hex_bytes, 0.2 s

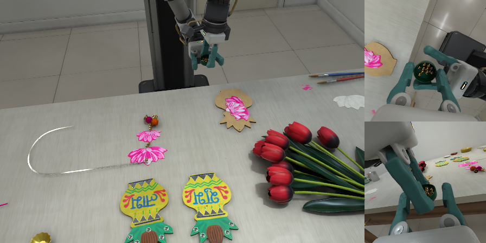R 59 507 729, 23 0 -97, -97 0 -23, 64. L 59 491 731, -14 99 -3, -27 0 96, 43. Camera 1311, -2 72 69, 100 3 0

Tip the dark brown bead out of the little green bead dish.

7EE7FF8008008008007398008008008008008006CB
